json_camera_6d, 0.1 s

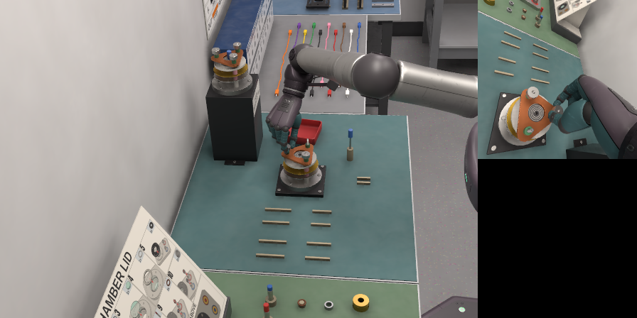R 134 -33 1796, 8 80 59, -57 52 -63, 2, tips 17 37 123, 15 61 125, 6 45 62, -10 43 56, -22 42 50. Base. Camera 1180, -8 -80 -60
{"arm": {"position": [0.134, -0.033, 1.796], "rotation": [0.814, 0.287, -0.505, -0.575, 0.524, -0.629], "gripper": 0.002, "thumb": [0.017, 0.037, 0.123], "index": [0.015, 0.061, 0.125], "middle": [0.006, 0.045, 0.062], "ring": [-0.010, 0.043, 0.056], "little": [-0.022, 0.042, 0.050]}, "base": [0.000, 0.000, 0.000]}

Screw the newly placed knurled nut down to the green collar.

{"arm": {"position": [0.133, -0.034, 1.797], "rotation": [0.789, 0.318, -0.525, -0.610, 0.509, -0.607], "gripper": 0.000, "thumb": [0.019, 0.063, 0.111], "index": [0.021, 0.033, 0.111], "middle": [0.006, 0.045, 0.062], "ring": [-0.010, 0.044, 0.056], "little": [-0.021, 0.041, 0.051]}, "base": [0.000, 0.000, 0.000]}
